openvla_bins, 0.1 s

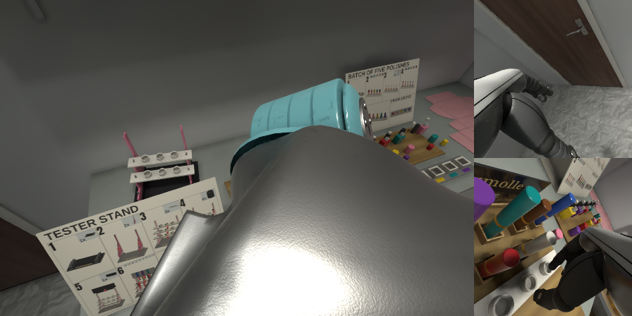R 306 91 817, 14 75 64, 76 -50 42, 22, tips 15 21 124, 15 73 125, 7 43 74. L -475 252 44, 0 65 76, 95 25 -21, 96, tips 15 12 123, 21 -106 124, 4 -106 125. Base. Head -71 50. Camera 749, 0 -65 -76

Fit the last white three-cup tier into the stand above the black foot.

129 133 133 128 128 128 58 128 128 128 128 128 128 128 128 128 128 128 128 128 128 128 255 128 128 128 128 128 128 128 128 128 128 128 128 128 128
